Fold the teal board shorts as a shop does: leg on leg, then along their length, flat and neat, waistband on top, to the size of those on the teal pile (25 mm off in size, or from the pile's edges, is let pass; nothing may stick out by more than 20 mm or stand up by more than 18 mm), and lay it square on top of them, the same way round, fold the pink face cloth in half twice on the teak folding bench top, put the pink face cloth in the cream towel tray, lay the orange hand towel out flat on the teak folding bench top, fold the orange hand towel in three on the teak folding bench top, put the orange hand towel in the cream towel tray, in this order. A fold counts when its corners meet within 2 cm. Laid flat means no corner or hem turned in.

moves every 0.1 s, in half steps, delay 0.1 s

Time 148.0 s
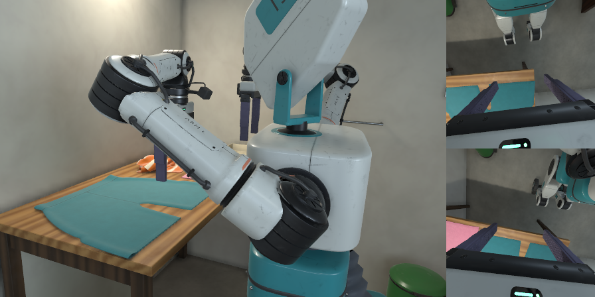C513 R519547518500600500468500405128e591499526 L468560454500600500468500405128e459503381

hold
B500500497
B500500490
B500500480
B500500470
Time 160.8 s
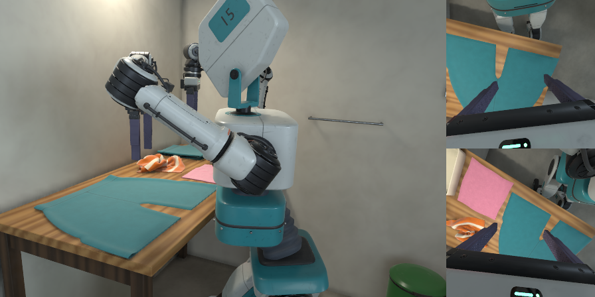C513 R468547575500600500498500400128e534499604 L437560499500600500498500400128e450504426

L488504473500488500500
L481506462500482500489
L476506449500476500500
L472508440500474500493
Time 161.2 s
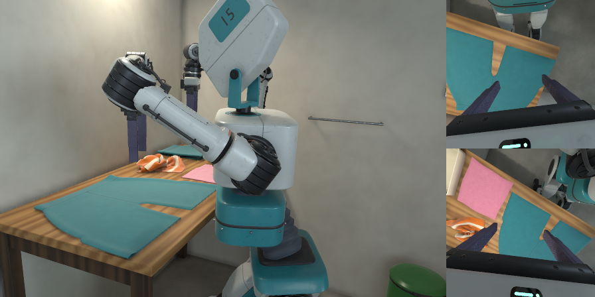C513 R468547575500600500498500400128e534499604 L434560493500600500507500400117e450504420

L470510437500472500500
L469510435500470500494
L471510434500470500500e511502450
L471508434499470498494
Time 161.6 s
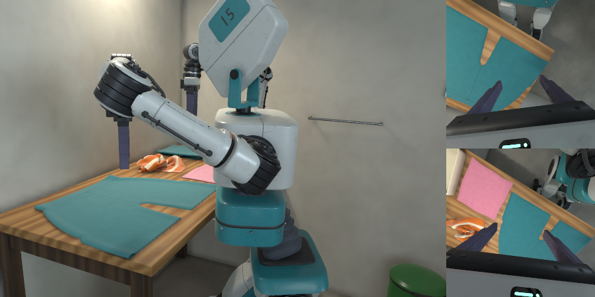C513 R468547575500600500498500400128e534499604 L429562481500600501525501403104e450506408

L471508434497470499500
L471512434498470501493
L472512436500470500500
L472510436500470500494
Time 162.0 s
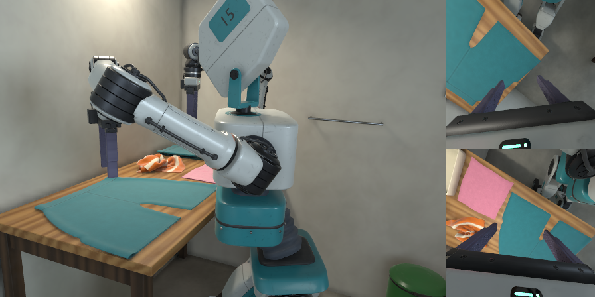C513 R468547575500600500498500400128e534499604 L421565465500600500550500413091e453508397

L472510436498470501500
L475512437498470501493e517504464
L475512437500470500500e518504466
L475510437500470500494
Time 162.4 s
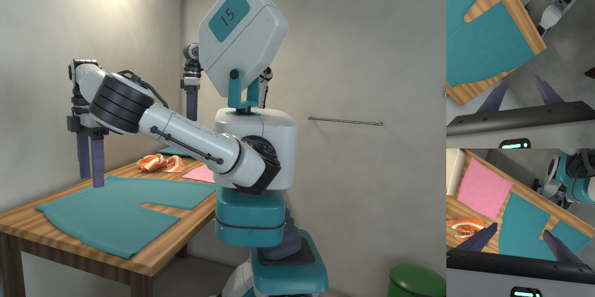C513 R468547575500600500498500400128e534499604 L415567450500600500569500427078e456510388

L474512435498470501500
L476512436498470501495
L477512438500470500500
L477514438500470500497
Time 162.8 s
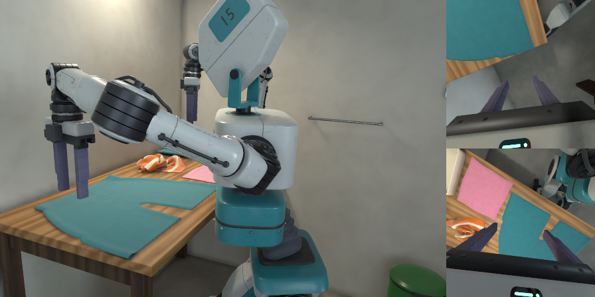C513 R468547575500600500498500400128e534499604 L410570436500600500584500445067e459513381

L476514436498470501500
L477512438498472501496
L477512438500472500500e514506481
L479514437500470500496
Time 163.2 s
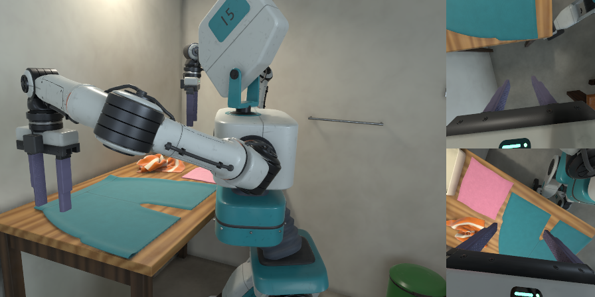C513 R468547575500600500498500400128e534499604 L405572424500600500593500464060e462516375

L479514437500470500500
L478516440498470501496
L478516440498470501500
L478514440500470500497
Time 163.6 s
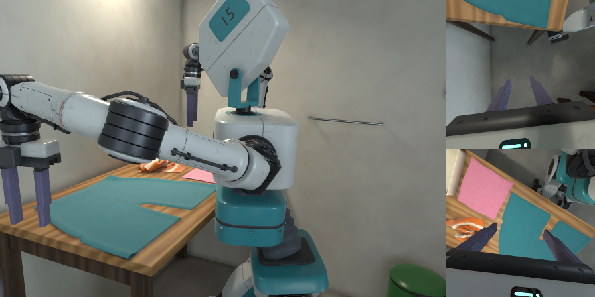C513 R468547575500600500498500400128e534499604 L400576410500600501599500486052e464518371

L478514440500470500500
L480516439498470501496
L481516441498470501500
L480516445498472501500
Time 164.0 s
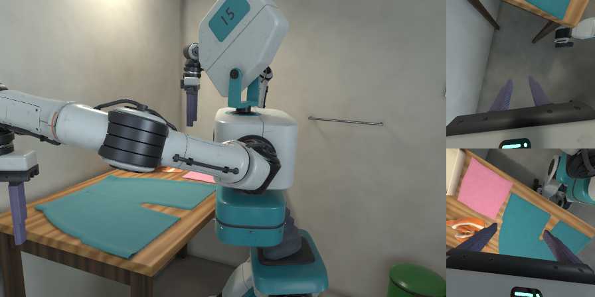C513 R468547575500600500498500400128e534499604 L395579394501600500599499512045e465521370

L484514454498476501500
L488510464501482502497
L491506474501488502500e500500500
L493504484498492501500e502494504
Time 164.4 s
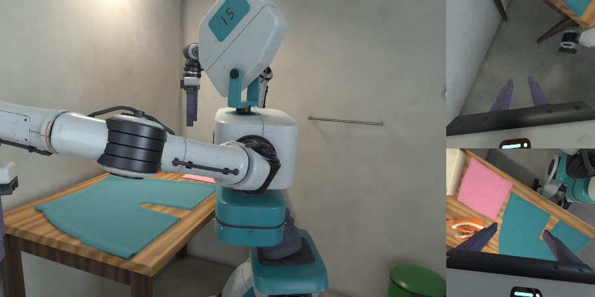C513 R468547575500600500498500400128e534499604 L391582384500600500595500531042e465523369

hold
L499500498
L500500500500500500500
hold
hold
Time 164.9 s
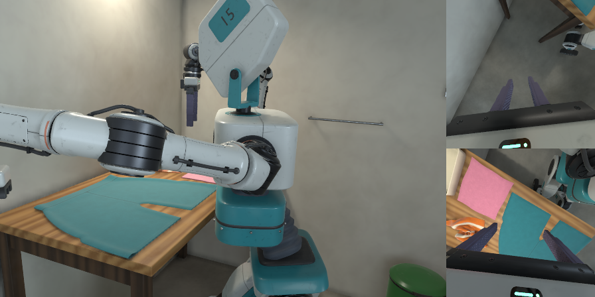C513 R468547575500600500498500400128e534499604 L390583382500600500594500534042e464522370

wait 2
R501500502498502501500
R502502504496504502500
R502502505495506502500
R503504507493508503500
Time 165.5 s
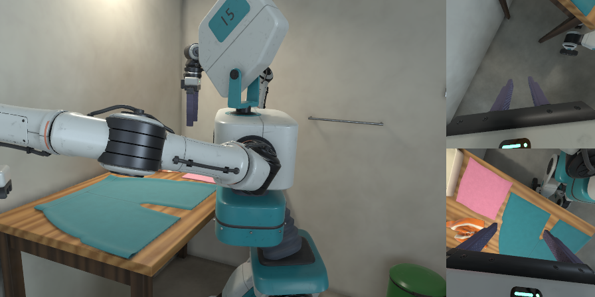C513 R468547576499600498496498400128e535500605 L390583382500600500594500534042e464522370

R501506508490510502500
R501508508488512503500
R502510510486514504500
R503512507484514503500
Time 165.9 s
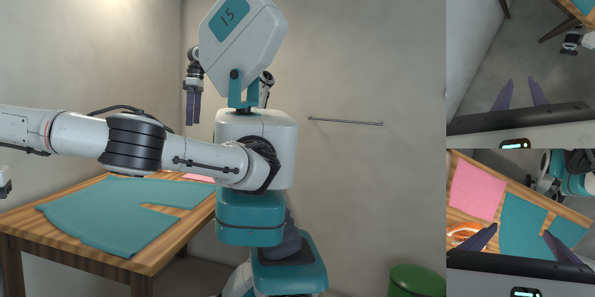C513 R468548577497600491488491401128e537506608 L390583382500600500594500534042e464522370

R500514504482514504500e505554526
R496516502479512502500e499560529
R493518499478512501500e493558525
R491518493480510500500e488556523
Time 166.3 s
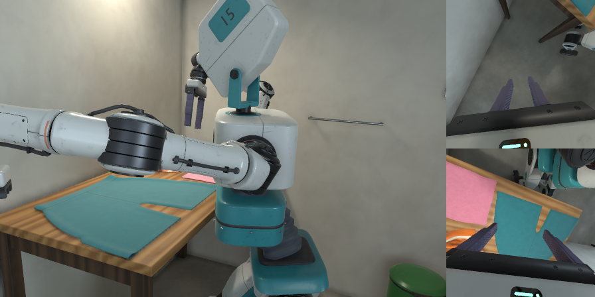C513 R468552578492597475478474406128e539518614 L390583382500600500594500534042e464522370

R488518488480508500500e479560522
R486518482481506497500e470558522
R483518477482504495500e463558520
R478516470484502494500e449554518
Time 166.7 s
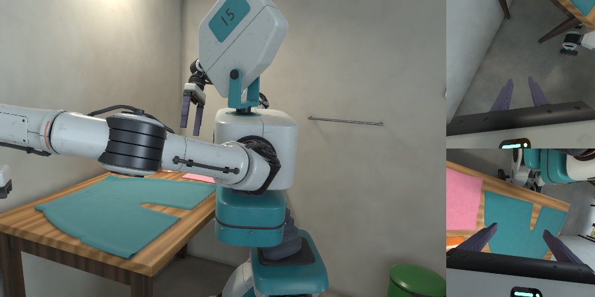C513 R465556575491592461472460413128e534531619 L391583382500600500594500534042e464523370

R476512465487498495500e443546514
R477508462491496493500e439534511
R478504459495496493500e434526505
R477502458498494495500e433518501
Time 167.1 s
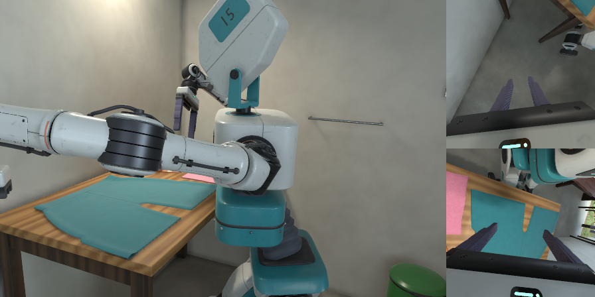C513 R460558567496588453471454416128e522541622 L391583382500600500594500534042e464522370

R478500455501494493500e431504497 Le501498502
R479494457506494493500e433490492
R480490454513494494500e427478488
R482492460515496495500e437472486
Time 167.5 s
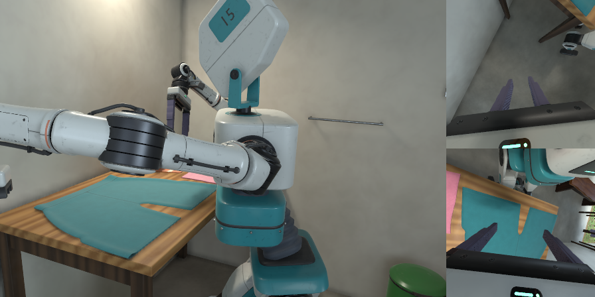C513 R455558558503589455472458414128e507542621 L391583382500600500594500534042e464522370

R488492468516498497500e450468485
R491490474519500498500e457456482
R490490476519502498500e461456480
R489488481520502500500e467454479
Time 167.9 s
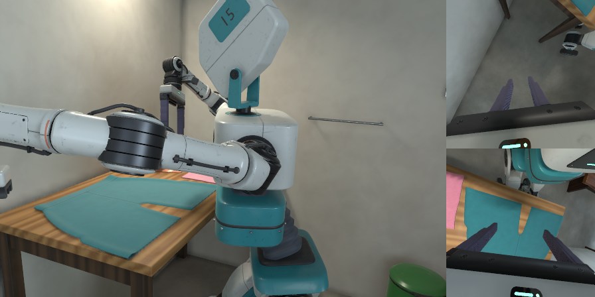C513 R452556551506595468472471408128e494534617 L391583382500600500594500534042e464522370

R492488486522504501500e475448478
R494488492520506502500e481452478
R493488494519506503500e487458480
R495490498519506503500e492460482
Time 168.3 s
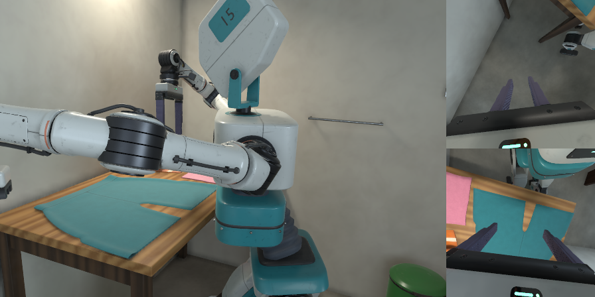C513 R451553548504599484469486406128e488523612 L391583382500600500594500534042e464522370

R496490500517506504500e495462483
R496490500513506505500e498468486
R498492501511506504500e502474488
R498494501510504502500e500482491
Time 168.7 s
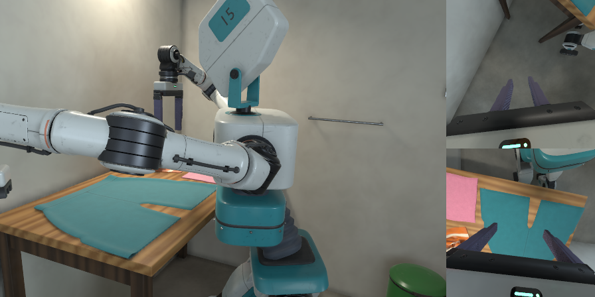C513 R450551548501600495465496406128e486515608 L390583382500600500594500534042e464522370

R498496501507502501500
R498498501503502501500
hold
hold
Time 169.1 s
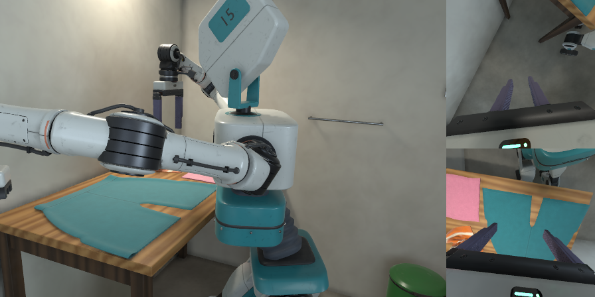C513 R449550548500600500463500407128e486512607 L391583382500600500594500534042e464522370

hold
R499504494500504500500
R498510486500508500494
R497516473500512500500
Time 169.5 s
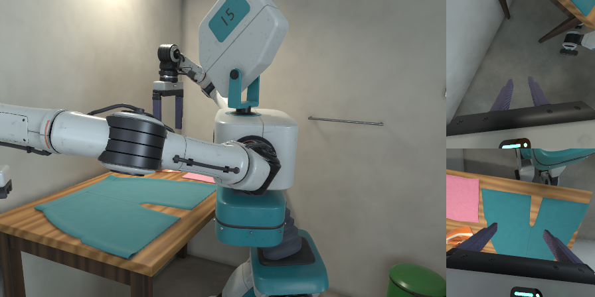C513 R449551547500600500461500408128e486512606 L391583382500600500594500534042e464522370

R494522461500518500488
R491530449500524500500e479480477
R491536440500528500481e474476470
R491536434498530501500e470480465
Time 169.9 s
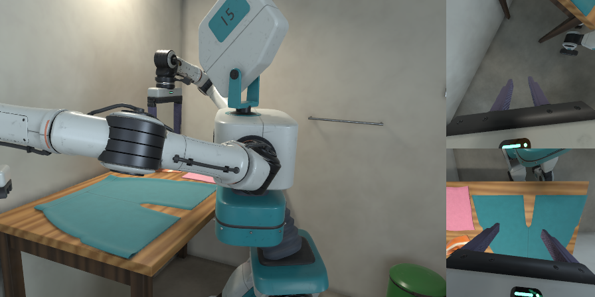C513 R448556539500600501449500414116e482509603 L390583382500600500594500534042e464522370

R490538432498532501493e465482461
R490538432498532501500e464482457
R490538432498532501493e465482454
R488540433498532501500e465484450
